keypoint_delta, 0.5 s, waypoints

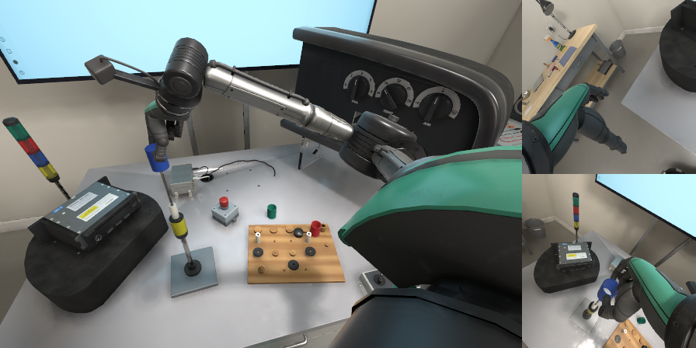R -218 268 405, -27 95 -15, -48 1 88, 19, tips 17 24 106, 17 71 107, 6 45 65, -10 42 58, -22 41 53. L -506 469 58, 1 100 -1, 97 -1 -23, 96, tips 15 12 123, 21 -106 124, 4 -106 125, -13 -107 122, -28 -104 102. Base. Head -42 38. Camera 1486, 0 62 79, 100 -1 0

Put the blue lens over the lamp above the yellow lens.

R499619497492501513506500486t500504499i501497499m500500500r500499501l500500500 L500500500 B500500500
